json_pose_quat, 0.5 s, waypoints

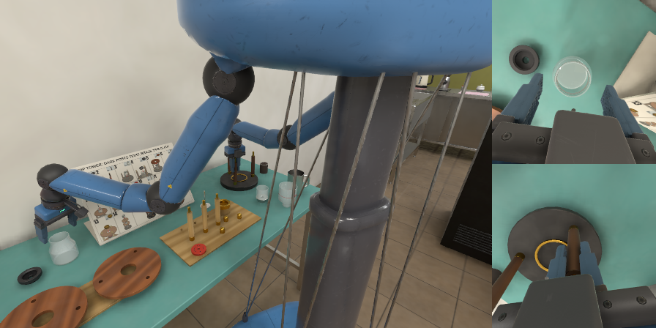R 622 11 116, 0 0 -100, -11 99 0, 19. L 368 713 124, 24 24 -94, 70 -71 0, 82. Base. Camera -473 399 662, 84 -35 -41, -37 -93 1
{"right": {"position": [0.622, 0.011, 0.116], "rotation": [0.000, 0.054, -0.999, -0.001], "gripper": 0.019}, "left": {"position": [0.368, 0.713, 0.124], "rotation": [0.066, -0.912, -0.372, -0.161], "gripper": 0.082}, "base": [0.000, 0.000, 0.000]}

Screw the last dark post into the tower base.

{"right": {"position": [0.622, 0.011, 0.115], "rotation": [0.000, -0.460, -0.888, -0.001], "gripper": 0.000}}
